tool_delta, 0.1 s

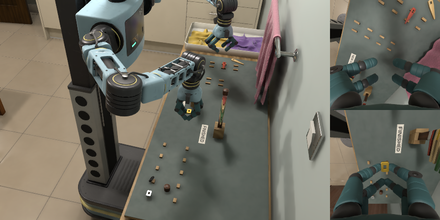R 97 807 896, 0 100 -1, 98 0 -22, 10, tips 18 -13 131, 19 13 130, -19 5 128, -19 -7 128. L 260 780 1295, -1 100 0, 96 1 27, 26, tips 19 21 109, 19 -21 109, -19 -21 109, -19 22 109. Base. Camera 976, 1 66 75, 100 -2 0

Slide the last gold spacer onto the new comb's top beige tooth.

R539501470500501500490t500513495i500481491m500490494r500511495 L529539525499500485499t500500500i500500500m500500500r500500500 B500500500
